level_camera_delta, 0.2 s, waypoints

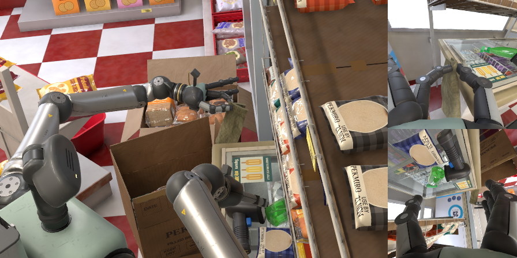R -20 1101 1127, 24 79 57, -93 1 37, 122, tips 0 -71 145, 23 69 147, 0 69 147, -23 69 147. L -21 1185 1628, 92 11 -38, -38 -1 -93, 3, tips 0 14 147, 23 -105 127, 0 -6 143, -23 -104 128. Camera 2109, -7 61 79, 99 11 0

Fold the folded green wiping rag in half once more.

R500500500500500500499t500500500i500500500m500500500r500500500 L500537498500502501497t500495498i500499499m500506497r500500500
